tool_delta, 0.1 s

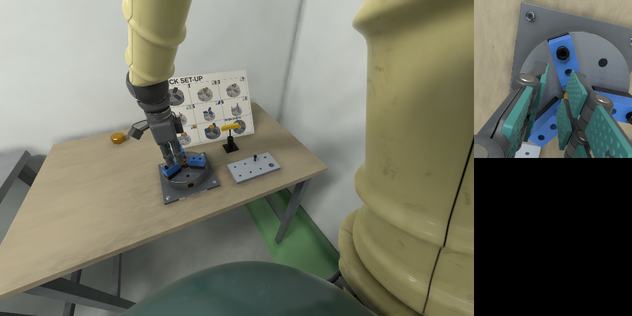R -201 381 402, 1 100 0, -34 0 94, 21. Base. Head -21 44. Camera 523, 0 69 72, 100 0 0

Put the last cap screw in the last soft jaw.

R449505494500500473505 B500500500 E501500
